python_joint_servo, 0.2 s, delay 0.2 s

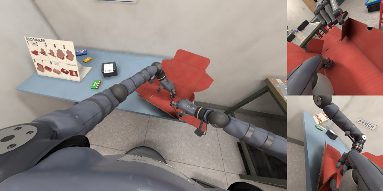R joints 47 64 -81 122 46 -14 12, 425 -102 870, 22 35 -91, 48 78 41, 19, tips 17 23 106, 17 70 108, 6 44 74, -10 40 66, -22 39 60. L joints 56 -1 -48 42 76 -82 -83, 573 -39 815, 0 -3 -100, 34 94 -3, 96, tips 16 11 122, 21 -106 124, 4 -106 125, -12 -107 121, -28 -105 102. Torso joints 705. Base. Camera 118 17 1406, 56 14 -82, 24 -97 0
right.servo_j([0.814, 1.112, -1.419, 2.135, 0.804, -0.245, 0.214])
right.gripper.move(0.019)
right.move_thumb(0.017, 0.023, 0.106)
right.move_index(0.017, 0.070, 0.108)
right.move_middle(0.006, 0.044, 0.074)
right.move_ring(-0.010, 0.040, 0.066)
right.move_little(-0.022, 0.039, 0.060)
left.servo_j([0.983, -0.015, -0.838, 0.729, 1.328, -1.422, -1.457])
left.gripper.move(0.096)
left.move_thumb(0.016, 0.011, 0.122)
left.move_index(0.021, -0.106, 0.124)
left.move_middle(0.004, -0.106, 0.125)
left.move_ring(-0.012, -0.107, 0.121)
left.move_little(-0.028, -0.105, 0.102)
torso.move(0.705)
base.move(0.000, 0.000, 0.000)

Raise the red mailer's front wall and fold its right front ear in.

right.servo_j([0.821, 1.109, -1.425, 2.130, 0.813, -0.243, 0.210])
right.move_thumb(0.016, 0.023, 0.107)
right.move_index(0.017, 0.071, 0.108)
right.move_little(-0.021, 0.039, 0.060)
left.servo_j([0.978, -0.021, -0.836, 0.694, 1.331, -1.415, -1.479])
left.move_thumb(0.018, 0.009, 0.123)
left.move_middle(0.004, -0.104, 0.125)
left.move_ring(-0.013, -0.107, 0.121)
